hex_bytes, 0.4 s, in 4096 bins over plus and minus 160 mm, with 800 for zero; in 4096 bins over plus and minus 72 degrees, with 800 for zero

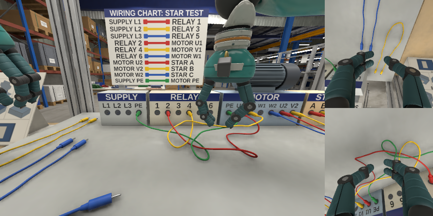R 135 96 256, 3 100 6, -87 -1 49, 22, tips 0 -20 145, 12 19 147, -12 19 146. L -307 42 238, 1 98 22, -100 1 -1, 22, tips 0 20 145, 12 -19 147, -12 -19 146. Base. Head 0 15. Camera 184, 0 26 97, 100 0 0

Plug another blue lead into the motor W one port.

C209E781581080F953D2E800800800800800800800800800800800800800800800D24800800800800800800800800800800800800800800
